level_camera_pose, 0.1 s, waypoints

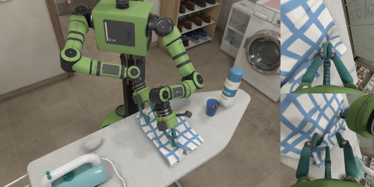R 62 833 675, 42 67 -61, 38 -74 -55, 54. L 149 856 552, 33 82 -47, 47 -58 -67, 4. Camera 1757, 0 71 71, 100 0 0
R515708419542567439538426445054 L537714388533582453547442433004

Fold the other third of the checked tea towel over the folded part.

R514713419542567439538426445048 L537714388532582452547443433000
